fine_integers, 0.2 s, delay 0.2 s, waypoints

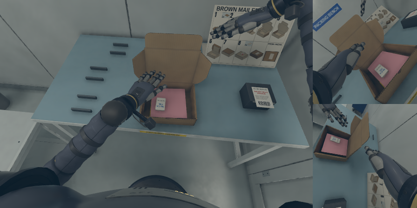R 644 -240 1097, -3 -8 -100, 37 93 -9, 28, tips 55 104 74, 26 140 101, 4 154 102, -18 145 98, -40 122 85. L 464 69 955, 37 -15 -92, -85 35 -40, 28, tips 56 -104 74, 27 -144 96, 4 -150 106, -18 -144 97, -40 -123 85. Base. Head 7 58. Camera 118 7 1475, 52 6 -85, 12 -99 0
64413,-24034,109739,-5862,-30639,1306,2787,5547,10402,7425,2620,14000,10129,398,15380,10165,-1751,14509,9761,-3976,12240,8524,46360,6912,95482,-15943,23837,-4971,2782,5581,-10401,7422,2698,-14367,9643,445,-14998,10638,-1762,-14446,9709,-3957,-12312,8531,0,0,0,1188,10185

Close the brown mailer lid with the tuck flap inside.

66458,-16246,111189,-3861,-31020,2018,2709,5405,10450,7423,2628,14380,9640,397,15385,10159,-1766,14429,9848,-3974,12180,8560,51245,3832,95132,-16021,23936,-4915,2796,5591,-10450,7445,2724,-14300,9705,444,-15313,10222,-1764,-14447,9707,-3976,-12399,8404,2,1,-5,1182,10155
